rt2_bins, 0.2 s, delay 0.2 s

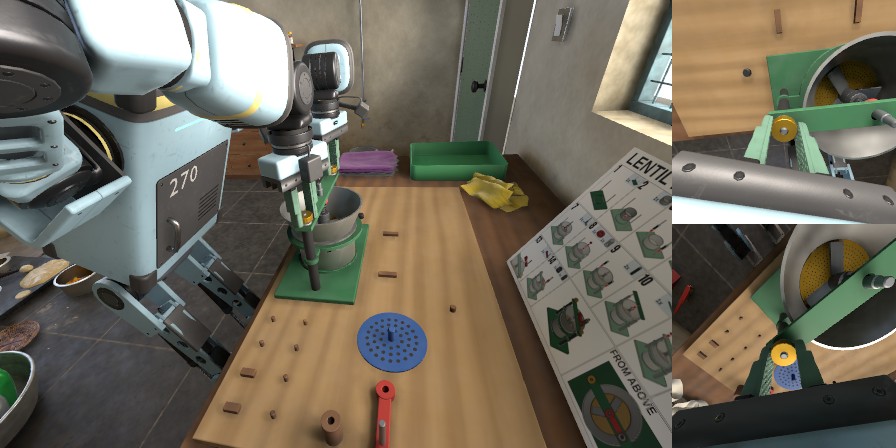R 385 -113 1003, 0 0 -100, 46 89 0, 28. L 384 117 1003, 0 0 -100, -34 -94 0, 29. Base. Camera 555 -554 1265, -21 83 -52, 98 20 -9

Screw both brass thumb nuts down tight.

0 128 128 128 128 128 50 156 128 128 128 128 128 55 153 128 128 128
